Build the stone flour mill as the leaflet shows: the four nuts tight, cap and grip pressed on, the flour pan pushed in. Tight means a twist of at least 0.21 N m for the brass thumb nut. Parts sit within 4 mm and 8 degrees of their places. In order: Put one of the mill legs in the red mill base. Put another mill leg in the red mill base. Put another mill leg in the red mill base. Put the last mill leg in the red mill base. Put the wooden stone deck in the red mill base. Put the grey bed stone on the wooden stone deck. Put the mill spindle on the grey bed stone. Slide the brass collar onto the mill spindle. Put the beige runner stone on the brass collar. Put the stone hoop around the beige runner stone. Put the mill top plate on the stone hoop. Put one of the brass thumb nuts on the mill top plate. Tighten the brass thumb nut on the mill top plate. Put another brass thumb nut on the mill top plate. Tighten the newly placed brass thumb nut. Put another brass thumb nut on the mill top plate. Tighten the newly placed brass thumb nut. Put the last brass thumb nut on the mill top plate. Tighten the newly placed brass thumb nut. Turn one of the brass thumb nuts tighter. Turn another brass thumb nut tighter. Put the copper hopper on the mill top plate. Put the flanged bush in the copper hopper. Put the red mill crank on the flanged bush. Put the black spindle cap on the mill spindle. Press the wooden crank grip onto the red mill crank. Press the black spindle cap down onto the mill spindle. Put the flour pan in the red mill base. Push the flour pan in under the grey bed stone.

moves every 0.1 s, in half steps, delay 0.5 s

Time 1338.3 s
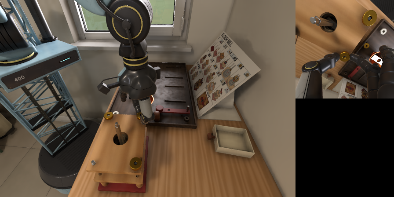C540 R487580328501600500465500593025t500474676i530601674m500523678r470595676e396441342

R498500501500558500500
R498500501500558500500
R500500500500558500500
R500500500500558500500
R498500501500558500500
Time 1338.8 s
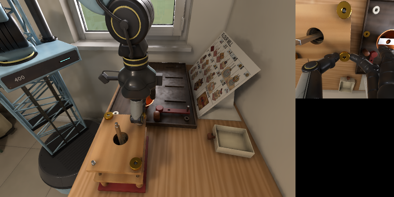C540 R487580328501600500517499599025t500474676i530599675m500522678r470595676e399439348

R498500501500558500500
R498498501500558500500
R500500500503558500500
R500500500502558499500
R498500501500558500500
